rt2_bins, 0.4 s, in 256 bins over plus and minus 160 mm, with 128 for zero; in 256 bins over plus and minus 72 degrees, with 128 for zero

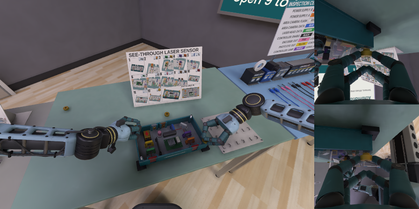R 375 -199 82, -34 75 -57, -91 -41 0, 21, tips 18 -19 130, 19 18 130, -19 5 125, -19 -6 126. L 440 95 82, 67 -47 -58, 58 82 0, 20, tips 19 18 130, 19 -19 131, -19 -5 126, -19 5 126. Base. Head 0 47. Camera 132 0 549, 68 0 -73, 0 -100 0

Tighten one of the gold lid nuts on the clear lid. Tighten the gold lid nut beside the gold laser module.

0 128 128 128 128 128 128 203 127 110 135 128 155 141 128 142 135 128 114 135 128 128 128 128 128 128 205 128 147 135 128 99 144 128 112 137 128 144 137 128 128 128 128 128
